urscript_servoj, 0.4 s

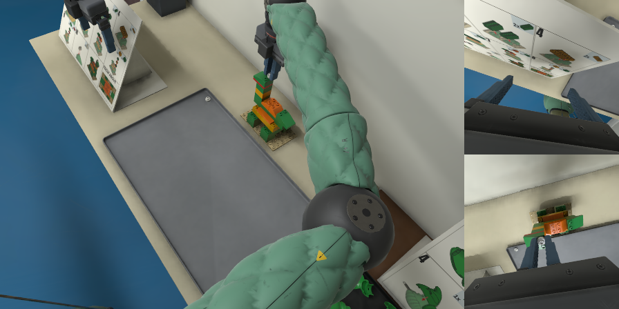R joints 85 10 -85 65 -97 91 -117, 941 88 964, 0 0 -100, -16 -99 0, 15. L joints 67 73 -63 114 86 -97 40, 671 466 996, 0 0 -100, 0 -100 0, 110. Torso joints 664. Camera 383 -284 1594, 41 35 -84, 71 -70 5
servoj([1.4850, 0.1755, -1.4808, 1.1289, -1.6899, 1.5932, -2.0340]) # right
rq_move(221) # right
servoj([1.1744, 1.2691, -1.1068, 1.9934, 1.4925, -1.6895, 0.6920]) # left
rq_move(0) # left
set_torso([0.664])

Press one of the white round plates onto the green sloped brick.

servoj([1.4789, 0.1736, -1.4819, 1.1223, -1.6897, 1.5873, -2.0438]) # right
rq_move(254) # right
servoj([1.1743, 1.2685, -1.1070, 1.9924, 1.4923, -1.6897, 0.6917]) # left
